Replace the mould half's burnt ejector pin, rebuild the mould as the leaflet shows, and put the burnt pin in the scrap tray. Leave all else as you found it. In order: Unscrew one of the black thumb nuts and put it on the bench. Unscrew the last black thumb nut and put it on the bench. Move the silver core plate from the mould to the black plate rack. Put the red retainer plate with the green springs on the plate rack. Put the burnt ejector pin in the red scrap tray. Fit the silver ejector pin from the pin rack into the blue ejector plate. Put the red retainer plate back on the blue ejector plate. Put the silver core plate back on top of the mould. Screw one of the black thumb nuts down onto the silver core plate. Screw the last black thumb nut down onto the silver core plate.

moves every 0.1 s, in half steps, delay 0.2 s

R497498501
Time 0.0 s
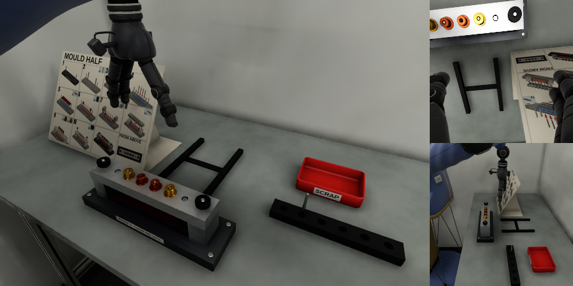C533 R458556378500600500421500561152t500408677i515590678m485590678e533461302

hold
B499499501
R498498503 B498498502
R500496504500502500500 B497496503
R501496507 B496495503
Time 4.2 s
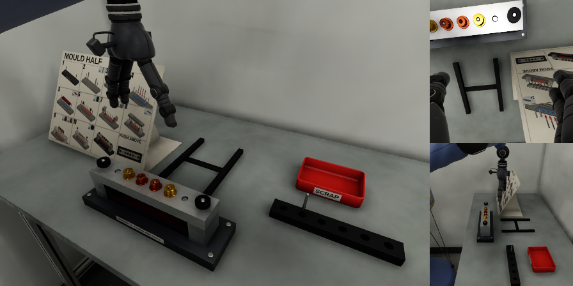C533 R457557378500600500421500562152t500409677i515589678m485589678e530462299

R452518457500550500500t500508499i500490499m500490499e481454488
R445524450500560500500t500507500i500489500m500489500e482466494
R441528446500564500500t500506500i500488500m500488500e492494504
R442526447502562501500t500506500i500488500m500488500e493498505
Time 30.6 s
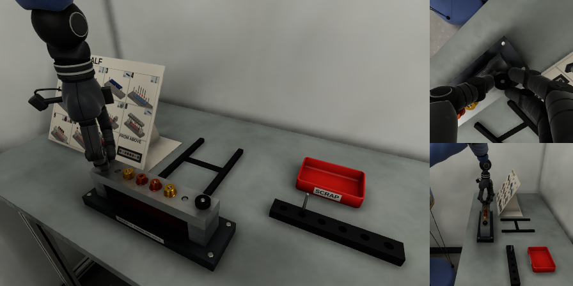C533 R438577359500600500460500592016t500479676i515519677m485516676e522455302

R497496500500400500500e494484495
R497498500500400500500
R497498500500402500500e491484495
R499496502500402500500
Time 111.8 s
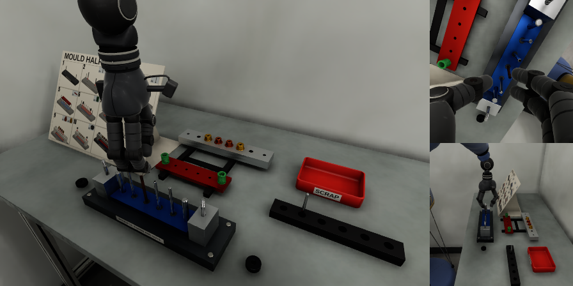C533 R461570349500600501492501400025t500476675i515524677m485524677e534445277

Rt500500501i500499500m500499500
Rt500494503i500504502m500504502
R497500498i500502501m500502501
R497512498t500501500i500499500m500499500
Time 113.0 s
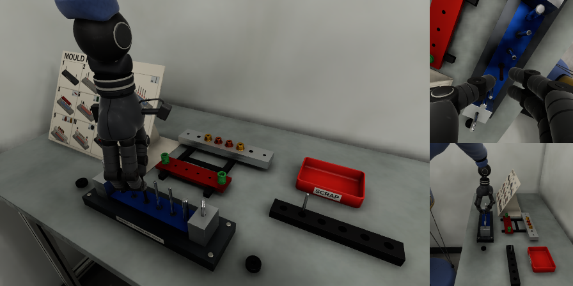C533 R459580346500600500494500400018t500479677i515520679m485520679e535451282

hold
hold
R499496502
R499496504t500505500i500496501m500495500e501498496
Rt500506500m500494500
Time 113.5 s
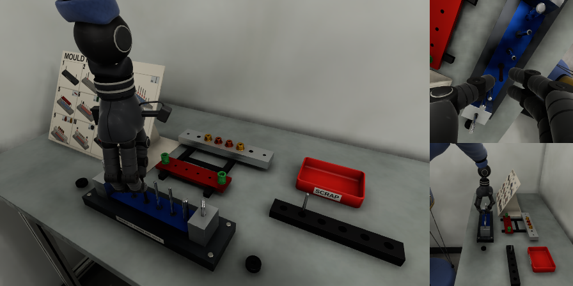C533 R459580346500600500494500400019t500478677i515520678m485520679e535451282

Ri500495500m500494499
Rt500506500i500494500m500494500
Rt500506500i500494500m500494500
Rt500506500i500494500m500495500
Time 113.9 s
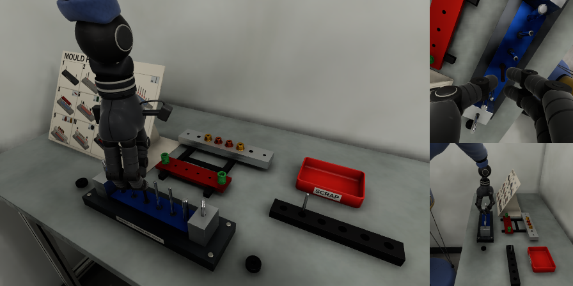C533 R459580346500600500494500400008t500484677i515516678m485514678e535451282

Rt500505500i500494500m500495500
R496490499t500503499i500497499m500497499
R496482499t500503498i500497498m500497499
R497474500t500505498i500494498m500496499
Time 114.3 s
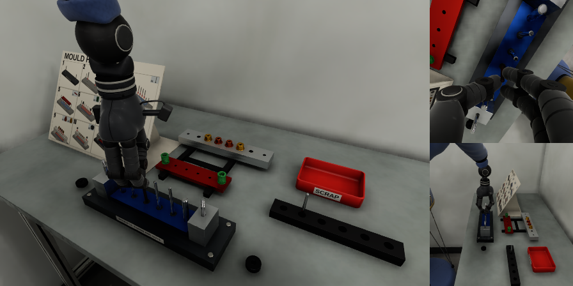C533 R459580346500600500494500400000t500490677i515511679m485508679e535451282

R498468499m500497499
R497454500
R496444499e496472476
R496450499e497474478
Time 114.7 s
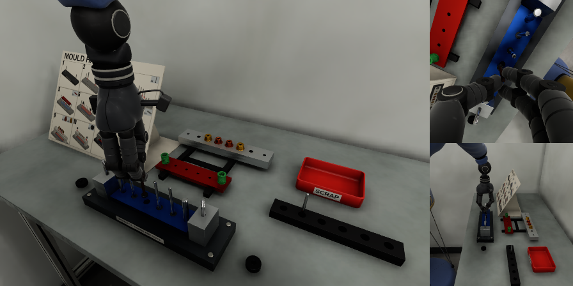C533 R459575346500600500494500400000t500491677i515510679m485506678e534448279

R498464499e501484483
R498482499e502496491
hold
hold
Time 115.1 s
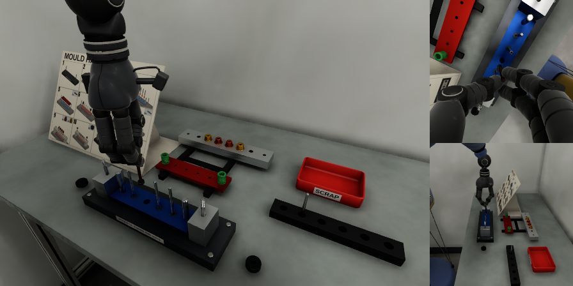C533 R459566346500600500494500400000t500491677i515510679m485505678e533443275

R497498500
R499498502
R507498513
R521496529
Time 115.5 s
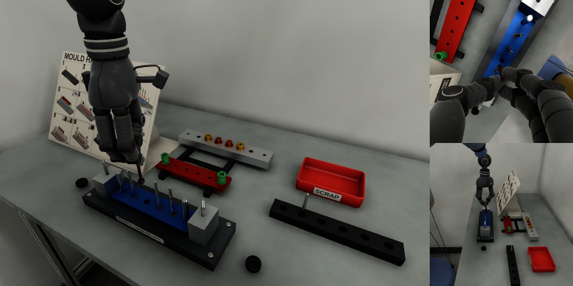C533 R459566346500600500494500400000t500491677i515510679m485505678e533443275

R544496545500504500500
R565494553500510500500e513512493
R585496544500520500500e520514480
R599498529501528498500e530520468
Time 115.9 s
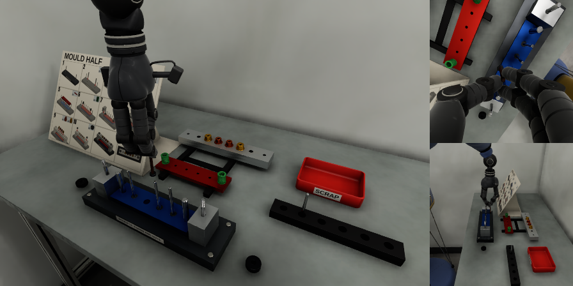C533 R466565354500600500492500400000t500491677i515510679m485505678e534444276

R609500514501534498500e536524457
R610500505501536498500e537524453
R610500502501536498500e535524456
R612502504501538498500e531524461
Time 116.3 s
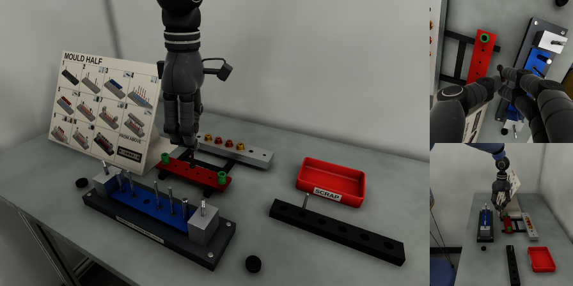C533 R488566359499600500472499404000t500491677i515510679m485505677e539447270

R612502504500538497500
R613502502500536497500
R611500501500536497500
R608500501501538496500e517520478
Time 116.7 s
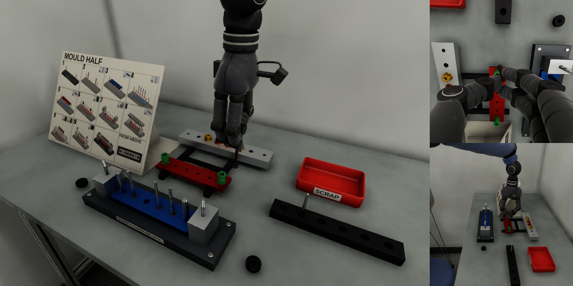C533 R512566360499600500447499415000t500491677i515510679m485505677e545452261

R608500506501536496500e514518485
R606502507500534497500e513520493
R609508507501532498500e512524497
R609514507501530498500e512526501
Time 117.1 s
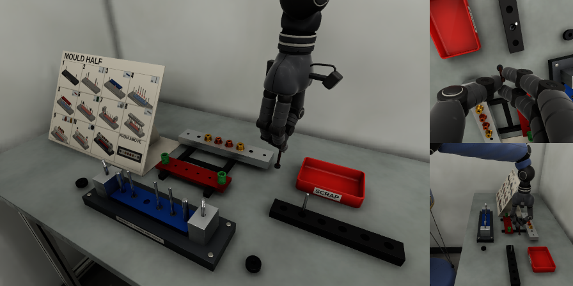C533 R536567361499600500427499432000t500491677i515510679m485505677e549456256

R606516504500526497500e509526507
R603516505500524497500e509526515
R597518502501520496500e508528516
R589518503501518496500e506528518
